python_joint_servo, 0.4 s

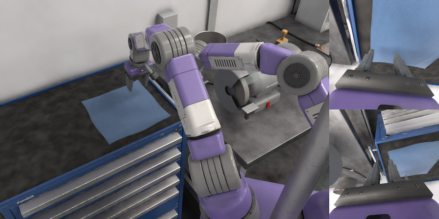R joints -52 61 11 68 -30 53 29, 376 327 1074, 22 23 -95, -70 71 0, 27. L joints 16 34 -26 80 -6 45 11, 472 517 1017, 14 15 -98, -70 71 1, 56. Torso joints 280. Camera -445 188 1808, 70 17 -69, 23 -97 0
right.servo_j([-0.903, 1.072, 0.190, 1.189, -0.528, 0.933, 0.502])
right.gripper.move(0.027)
left.servo_j([0.276, 0.587, -0.458, 1.403, -0.098, 0.781, 0.198])
left.gripper.move(0.056)
torso.move(0.280)

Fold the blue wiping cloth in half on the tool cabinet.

right.servo_j([-0.935, 1.257, 0.170, 0.941, -0.555, 0.879, 0.490])
left.servo_j([0.315, 0.724, -0.430, 1.125, -0.065, 0.922, 0.197])
left.gripper.move(0.040)
